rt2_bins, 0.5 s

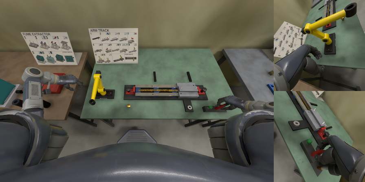R 322 -596 84, 0 0 -100, 87 50 -1, 14, tips 16 31 125, 24 59 125, 7 61 126, -10 40 64, -21 39 57. L 443 428 134, 0 1 -100, -50 86 1, 32, tips 15 -23 125, 23 -70 125, 6 -70 126, -10 -40 66, -21 -39 59. Base. Head 0 62. Camera 97 -1 745, 47 0 -88, 0 -100 0

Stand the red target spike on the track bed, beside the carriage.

0 128 128 148 128 128 128 255 128 128 128 128 127 127 127 127 128 128 128 125 128 129 125 128 128 128 128 128 128 169 128 128 128 128 128 128 128 128 128 128 128 128 128 128 128 128 128 128 128 128
